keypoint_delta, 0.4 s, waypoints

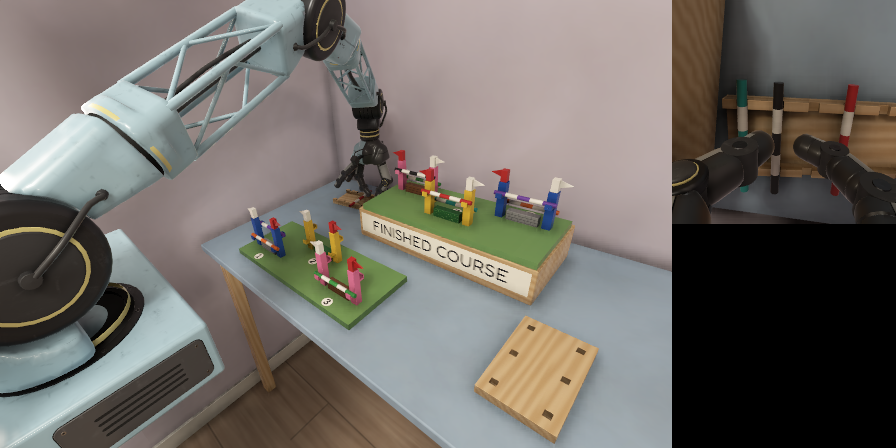R 66 477 1026, -1 100 -1, -78 0 63, 15, tips 0 -21 176, 30 124 157, 0 18 178, -30 124 157. Base. Camera 544, -6 50 87, 99 12 0

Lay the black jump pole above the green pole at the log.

R514509507499500506506500500t500500500i500500500m500500500r500500500 B500500500
